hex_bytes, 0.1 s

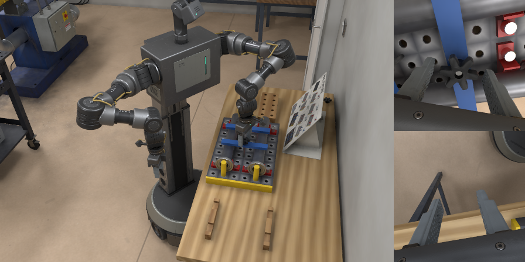R -207 1222 1204, 0 100 0, 23 0 97, 46. L 189 1238 1415, 0 100 0, -60 0 -80, 64. Base. Camera 2238, -2 64 77, 100 3 0

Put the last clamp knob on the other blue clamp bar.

80080080080080080095F8067F78018007FF6D56B6800800800
